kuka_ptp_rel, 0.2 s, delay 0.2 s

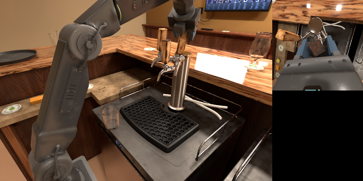R joints -3 22 52 17 66 -15, 561 36 426, 61 31 -73, 33 -94 -12, 52. Camera 30 -350 523, 52 70 -48, 79 -61 -3

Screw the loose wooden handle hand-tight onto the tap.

PTP_REL {A1 1.07, A2 2.33, A3 -3.93, A4 2.94, A5 4.22, A6 -4.35}
GRIP(31.9)
